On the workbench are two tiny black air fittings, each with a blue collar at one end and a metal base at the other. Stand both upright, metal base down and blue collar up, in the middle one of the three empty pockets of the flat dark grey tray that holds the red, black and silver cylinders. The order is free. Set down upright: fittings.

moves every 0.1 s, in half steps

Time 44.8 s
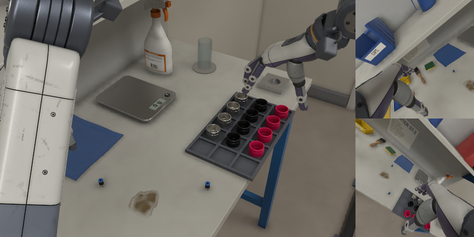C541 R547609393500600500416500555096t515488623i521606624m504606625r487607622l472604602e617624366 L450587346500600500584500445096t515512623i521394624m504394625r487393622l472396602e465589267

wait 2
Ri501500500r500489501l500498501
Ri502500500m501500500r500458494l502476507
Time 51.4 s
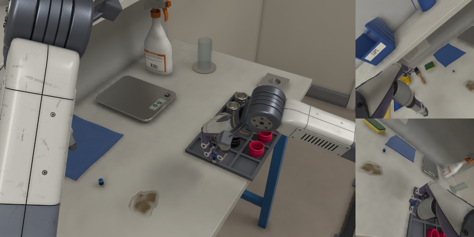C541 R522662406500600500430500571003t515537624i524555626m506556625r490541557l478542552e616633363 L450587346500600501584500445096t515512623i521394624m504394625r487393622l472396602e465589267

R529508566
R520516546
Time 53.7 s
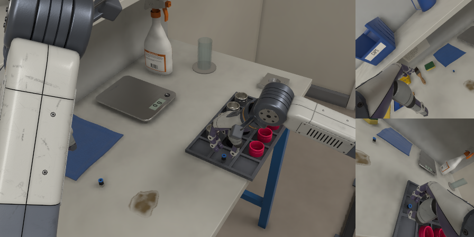C541 R528668414500600500430500571025t515527624i524567625m506567625r490540566l479539559e619634361 L450587346500600501584500445096t515512623i521394624m504394625r487393622l472396602e465589267

R500524500t500501500i500498500m500499500r499500500l500500501
R500522500t500504499i500497499m500497499r500500499l500500499
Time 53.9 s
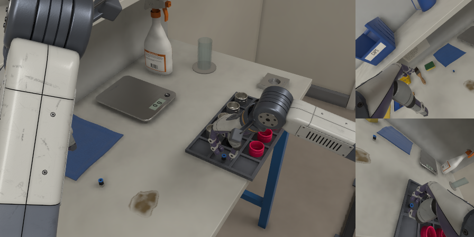C541 R528670414500600500430500571021t515529624i524565625m506565625r490540565l479539559e619635360 L450587346500600501584500445096t515512623i521394624m504394625r487393622l472396602e465589267

R500518500t499500500i501500500m500499500r500500501l500500501
R500514500t500505499i500498499m500498499r500500498l500500499
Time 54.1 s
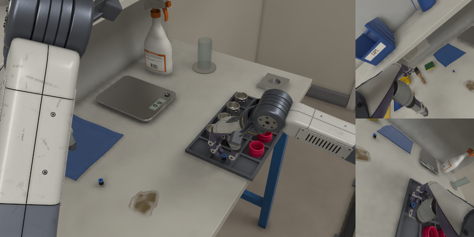C541 R528672414500600500430500571019t515530624i524564625m506564625r490540565l479539559e619636360 L450587346500600501584500445096t515512623i521394624m504394625r487393622l472396602e465589267

R500508500m500498500r500500497l501500497
R500504500t500499500i500501500m500500501r500500501l500500501
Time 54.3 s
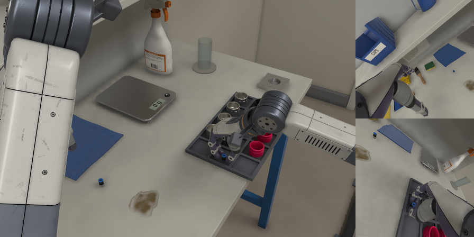C541 R528673414500600500430500571015t515533623i524563624m506563624r490540563l479539557e619636360 L450587346500600501584500445096t515512623i521394624m504394625r487393622l472396602e465589267

R500502500t500502500i499499500m500499500r500501500l501500500
Rt500500501i500499501m500496500r500500502l500500502
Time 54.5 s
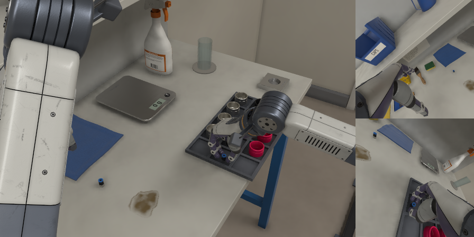C541 R528673414500600500430500571015t515533623i523563624m506563625r490541565l479539558e619636360 L450587346500600501584500445096t515512623i521394624m504394625r487393622l472396602e465589267

Rt500501501i500498501m500496500
Rt500501501i500498501m500496501
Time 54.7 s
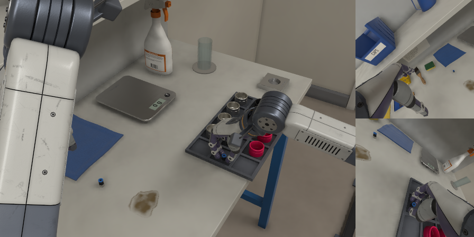C541 R528673414500600500430500571013t515533624i524562625m506560625r490540565l479539559e619636360 L450587346500600501584500445096t515512623i521394624m504394625r487393622l472396602e465589267

Rt500503500i500496500m500496500r500500501
Rt500504500i500495500m500495500
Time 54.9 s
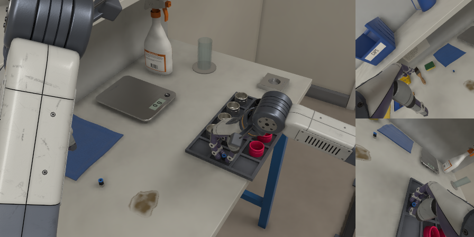C541 R528673414500600500430500571009t515535624i524560625m506557625r490540566l479539559e619636360 L450587346500600501584500445096t515512623i521394624m504394625r487393622l472396602e465589267

Rt500504500i500495500m500495500
Rt500504500i500495500m500495500
